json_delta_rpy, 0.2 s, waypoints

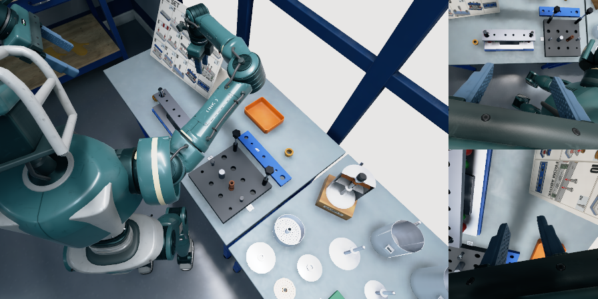R 527 -339 1075, 1 0 -100, 87 -50 1, 40. L 285 -28 1365, 15 -50 -85, -96 -28 0, 82. Base. Camera -235 -334 1808, 47 -6 -88, -11 -99 1

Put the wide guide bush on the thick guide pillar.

{"right": {"position": {"x": 0.0, "y": 0.0, "z": -20.2}}, "left": {"position": {"x": 0.1, "y": -0.1, "z": -20.4}}, "base": {"forward": 0.1, "left": 0.1, "turn_left": 0.0}}
